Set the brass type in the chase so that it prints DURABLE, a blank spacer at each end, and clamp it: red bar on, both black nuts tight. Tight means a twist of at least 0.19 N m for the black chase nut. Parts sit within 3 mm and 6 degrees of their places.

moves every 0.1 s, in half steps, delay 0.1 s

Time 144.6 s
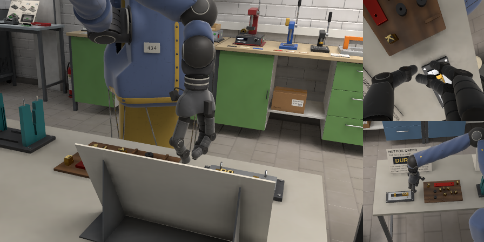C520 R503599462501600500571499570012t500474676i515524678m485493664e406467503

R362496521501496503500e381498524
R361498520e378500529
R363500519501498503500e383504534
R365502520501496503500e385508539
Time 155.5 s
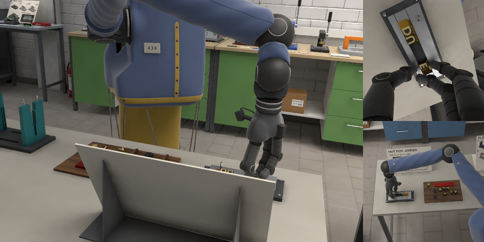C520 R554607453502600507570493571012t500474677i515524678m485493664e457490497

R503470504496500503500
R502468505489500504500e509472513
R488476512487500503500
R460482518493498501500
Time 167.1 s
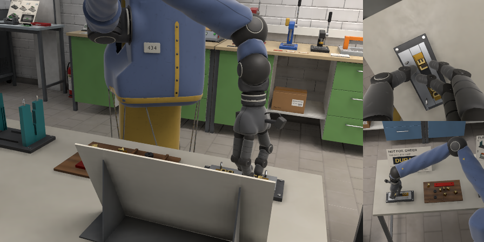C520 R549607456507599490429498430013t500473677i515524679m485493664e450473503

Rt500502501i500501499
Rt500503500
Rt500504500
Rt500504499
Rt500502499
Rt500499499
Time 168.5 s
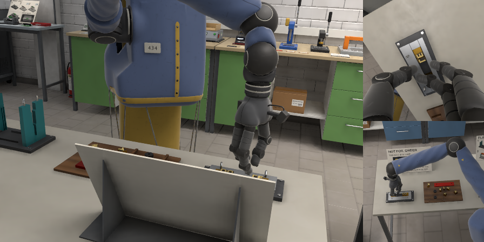C520 R543600457500600499429499429012t500475676i515524679m485493664e448471503

R389486530
R378490536502496501500
R372494537502496501500
R363498537501496503500
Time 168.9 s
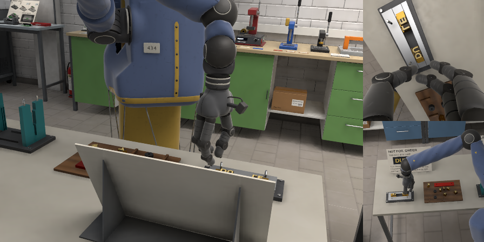C520 R517598464501600499432500427012t500475676i515524679m485493664e422465503

R358500539501494503500e374484516
R358502539502494501500e373488522
R364504540502496501500e377496524
R375508536501496503500e389502526
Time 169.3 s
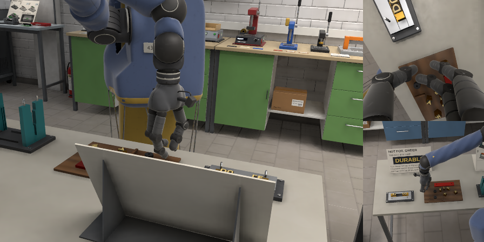C520 R486599472501600499434500425012t500475676i515524679m485493664e393462508

R387508531501496503500e396510525
R404510528e400536513
R424508523502498501500e407556503
R456506512e445544498
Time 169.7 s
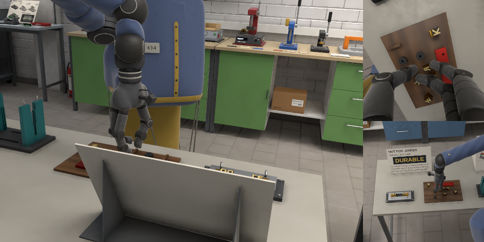C520 R464601478501600499436500423012t500475676i515524679m485493664e370468512

Re487518496
R504498502
hold
R501498503
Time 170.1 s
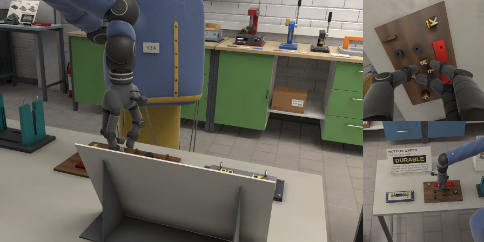C520 R463602478500600500436500423012t500475676i515524679m485493664e368470512

R502504501e497516492
R503510499499498502500e496530485
R503518499e495538482
R504522502e493538483
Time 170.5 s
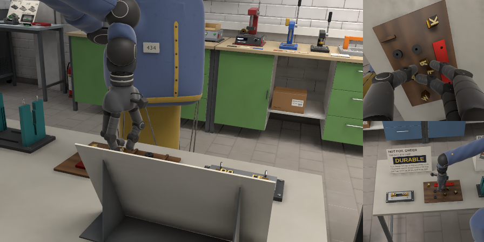C520 R463605478500600500437500422012t500475676i515524679m485493664e368475510

R503522504
R500520504
R501510503
R501502503
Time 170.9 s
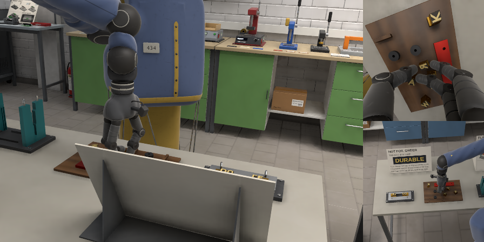C520 R463609478500600500437499422012t500475676i515524679m485493664e368478508

hold
hold
Rt500505500i500496500
Ri500496501
hold
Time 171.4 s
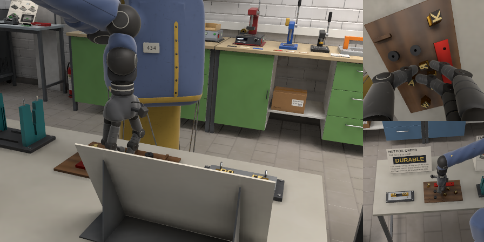C520 R463609478500600499437499422007t500478676i515522679m485493664e368479508

Ri500496501
Ri500495500
Ri500494499
Ri500493499
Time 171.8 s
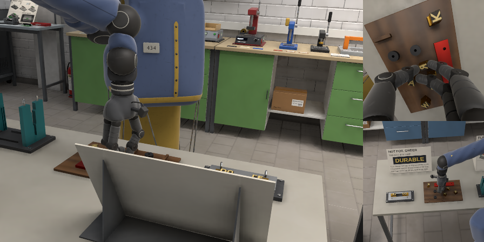C520 R463609478500600499437499422004t500479676i515518680m485493664e368479508

Rt500502501i500493498
Rt500504501
Rt500506500
Rt500507498
Rt500507497
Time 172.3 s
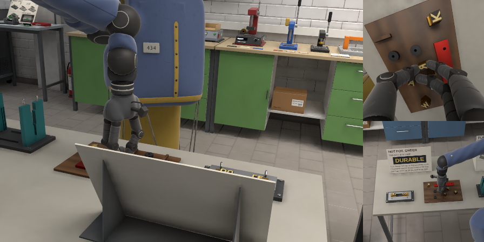C520 R463609478500600500437499422002t500480678i515516680m485493664e368479508

R502496501t500504498
R502486501
R501474503
R501462503
